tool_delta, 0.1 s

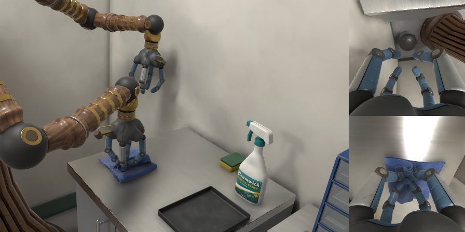R -119 697 1062, 0 100 -1, 6 1 100, 13, tips 0 -18 174, 15 0 173, 1 15 172, -15 -2 173. L -85 566 1486, -8 99 -6, -19 -8 -98, 52, tips 0 36 179, 36 0 179, 0 -36 179, -36 0 179. Camera 735, 4 42 90, 100 -8 0

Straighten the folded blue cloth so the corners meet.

R499500497500500500487t500519488i473500481m499473481r526502482 L500500500500500500501t500500500i500500500m500500500r500500500
